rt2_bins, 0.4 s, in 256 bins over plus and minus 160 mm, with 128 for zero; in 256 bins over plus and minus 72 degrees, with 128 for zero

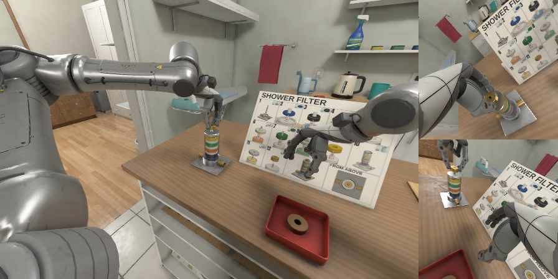R 581 67 1004, -16 20 -97, 76 64 1, 68, tips 12 9 134, 26 92 136, 7 93 136, -11 43 71. L 580 362 1056, 0 0 -100, -100 1 0, 23, tips 15 -28 134, 26 -67 136, 7 -67 136, -11 -47 60. Head 35 28. Camera 129 54 1282, 72 51 -47, 58 -81 0

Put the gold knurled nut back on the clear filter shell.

0 128 128 128 128 128 128 89 128 128 128 128 128 128 128 128 128 128 128 128 128 127 127 128 128 88 235 128 128 128 128 128 128 128 128 128 128 128 128 128 128
